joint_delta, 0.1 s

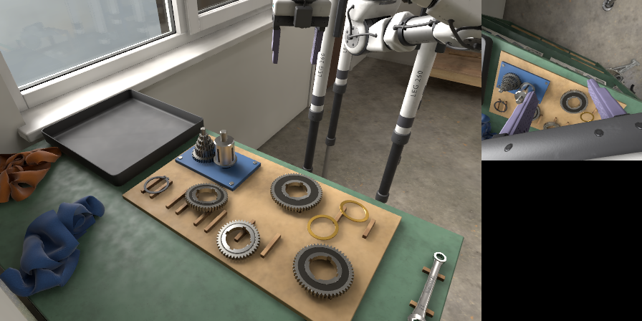R joints -54 107 56 122 57 105 69, 562 -79 263, 2 -4 -100, -53 85 -5, 75. Torso joints 555. Camera 1232 205 545, -66 -43 -62, -53 85 -3

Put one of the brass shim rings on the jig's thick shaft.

R434494539512526460479500 T501
